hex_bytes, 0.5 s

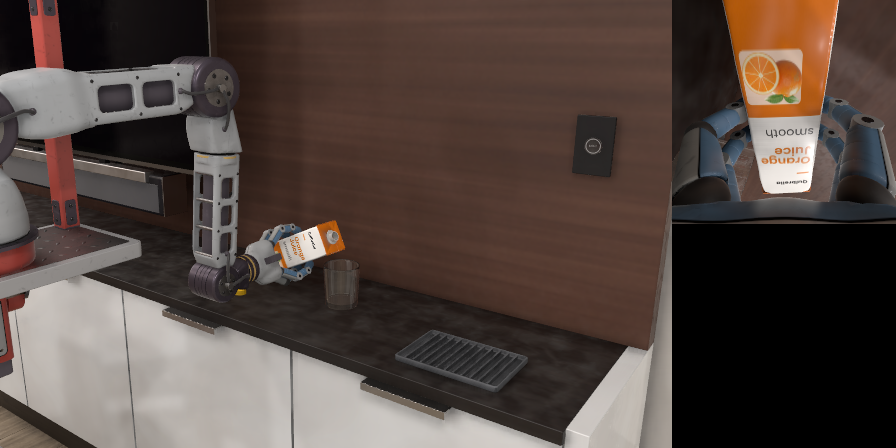R -89 469 1457, 61 0 80, -35 -90 27, 61, tips 19 -38 146, 18 39 146, -18 38 147, -18 -38 146. Base. Camera 572, 0 27 96, 100 0 0

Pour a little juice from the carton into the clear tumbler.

800800800800800800A21800800800800800800800800800800800800800800800
